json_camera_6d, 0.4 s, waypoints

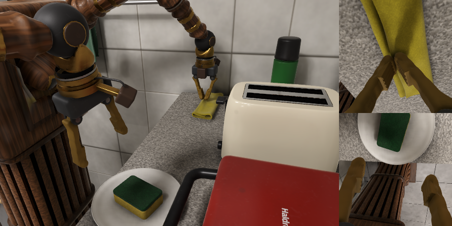R -128 54 469, 10 80 59, -59 52 -62, 85. L 136 -66 968, 5 89 45, 91 14 -39, 0. Camera 430, -5 -89 -45
{"right": {"position": [-0.128, 0.054, 0.469], "rotation": [0.802, 0.284, -0.525, -0.589, 0.524, -0.616], "gripper": 0.085}, "left": {"position": [0.136, -0.066, 0.968], "rotation": [0.407, -0.427, 0.808, 0.912, 0.138, -0.386], "gripper": 0.000}}

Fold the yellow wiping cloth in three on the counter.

{"right": {"position": [-0.128, 0.054, 0.469], "rotation": [0.802, 0.283, -0.526, -0.589, 0.524, -0.615], "gripper": 0.085}, "left": {"position": [0.125, -0.056, 0.979], "rotation": [0.406, -0.428, 0.808, 0.913, 0.144, -0.383], "gripper": 0.000}}
